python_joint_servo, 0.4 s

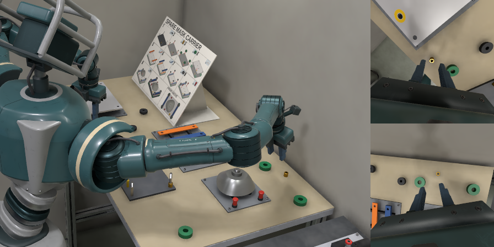R joints 105 50 -112 75 -88 63 29, 616 -365 96, 37 -1 -93, -7 -100 -1, 34. L joints 116 58 -124 119 -83 74 -108, 395 257 55, 0 0 -100, 29 -96 0, 34. Torso joints 352. Base. Camera -671 -1014 1002, 68 54 -50, 65 -76 6
right.servo_j([1.837, 0.881, -1.963, 1.314, -1.530, 1.096, 0.507])
right.gripper.move(0.034)
left.servo_j([2.020, 1.016, -2.157, 2.070, -1.457, 1.288, -1.883])
left.gripper.move(0.034)
torso.move(0.352)
base.move(0.000, 0.000, 0.000)

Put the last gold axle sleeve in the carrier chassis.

right.servo_j([1.791, 0.751, -2.070, 1.213, -1.698, 1.073, 1.119])
left.servo_j([2.017, 1.015, -2.158, 2.069, -1.460, 1.285, -1.882])
torso.move(0.353)
